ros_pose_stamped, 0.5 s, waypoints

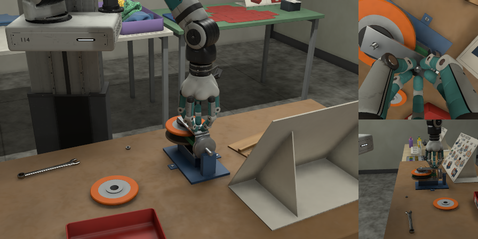R 405 468 133, 0 0 -100, 100 1 0, 21, tips 0 -19 146, 18 -6 147, 11 15 147, -11 15 147, -17 -6 146. Camera 1439 381 664, -89 3 -45, 3 100 1
pose: {position: {x: 0.4053, y: 0.4676, z: 0.1330}, orientation: {x: 0.703, y: 0.711, z: 0.000, w: 0.001}}
gripper: {position: 0.0214}
thumb: {thumb_x: 0.0000, thumb_y: -0.0190, thumb_z: 0.1463}
index: {index_x: 0.0176, index_y: -0.0056, index_z: 0.1467}
middle: {middle_x: 0.0108, middle_y: 0.0149, middle_z: 0.1466}
ring: {ring_x: -0.0110, ring_y: 0.0151, ring_z: 0.1468}
little: {little_x: -0.0175, little_y: -0.0055, little_z: 0.1464}

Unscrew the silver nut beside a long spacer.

pose: {position: {x: 0.4053, y: 0.4677, z: 0.1290}, orientation: {x: 0.703, y: 0.711, z: 0.000, w: 0.001}}
gripper: {position: 0.0178}
thumb: {thumb_x: 0.0000, thumb_y: -0.0170, thumb_z: 0.1463}
index: {index_x: 0.0144, index_y: -0.0048, index_z: 0.1466}
middle: {middle_x: 0.0088, middle_y: 0.0129, middle_z: 0.1465}
ring: {ring_x: -0.0091, ring_y: 0.0128, ring_z: 0.1466}
little: {little_x: -0.0155, little_y: -0.0045, little_z: 0.1464}
